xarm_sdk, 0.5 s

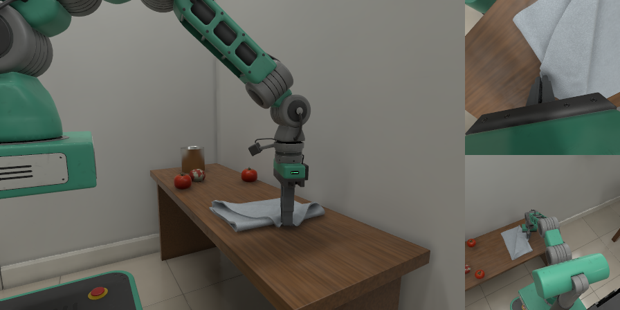R 587 -123 23, 0 0 -100, 41 91 0, 3. Camera 179 -619 288, 46 87 -17, 89 -47 -1
arm.set_servo_cartesian([587.0, -123.4, 23.3, 179.8, 0.0, 155.6])
arm.set_gripper_position(24)

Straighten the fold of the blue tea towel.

arm.set_servo_cartesian([613.4, -87.1, 89.4, 180.1, -0.1, 149.4])
arm.set_gripper_position(3)
